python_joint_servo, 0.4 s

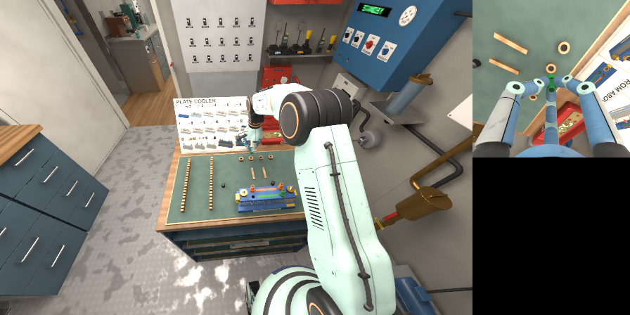R joints -7 44 73 -1 58 7, 610 77 100, 0 0 -100, 100 1 0, 9, tips 0 -12 146, 11 6 146, -11 6 147. Torso joints 321. Base. Head -5 49. Camera 46 204 680, 66 -5 -75, -8 -100 0
arm.servo_j([-0.125, 0.774, 1.276, -0.009, 1.018, 0.122])
arm.gripper.move(0.009)
arm.move_thumb(0.000, -0.012, 0.146)
arm.move_index(0.011, 0.006, 0.146)
arm.move_middle(-0.011, 0.006, 0.147)
torso.move(0.321)
base.move(0.000, 0.000, 0.000)
head.move(-0.080, 0.849)

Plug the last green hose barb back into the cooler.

arm.servo_j([-0.132, 0.661, 1.281, -0.007, 1.132, 0.140])
arm.gripper.move(0.000)
arm.move_thumb(0.000, 0.003, 0.138)
arm.move_index(-0.009, -0.005, 0.133)
arm.move_middle(0.009, -0.005, 0.133)
